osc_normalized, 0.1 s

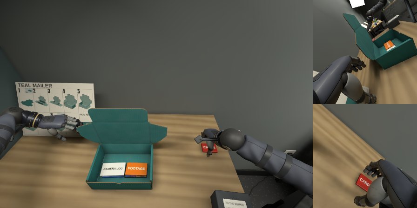R 531 -223 934, -1 0 -100, 100 3 -1, 70, tips 15 4 124, 21 89 125, 4 89 125, -13 90 122, -27 91 109. L 539 404 984, 7 -37 -93, -18 91 -37, 80, tips 15 1 124, 21 -94 125, 4 -94 125, -12 -95 122, -28 -96 106. Base. Camera 135 2 1521, 77 2 -64, 3 -100 0

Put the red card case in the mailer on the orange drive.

[0.051, -0.044, -0.037, 0.000, 0.000, 0.000, -0.47, 0.000, 0.000, 0.000, 0.000, 0.000, 0.000, 0.000, 0.000, 0.000, 0.000, 0.000, 0.000, 0.000, 0.000, 0.000, 0.000, 0.000, 0.000, 0.000, 0.000, 0.000, -0.68, 0.000, 0.000, 0.000, 0.000, 0.000, 0.000, 0.000, 0.000, 0.000, 0.000, 0.000, 0.000, 0.000, 0.000, 0.000, 0.000, 0.000, 0.000]
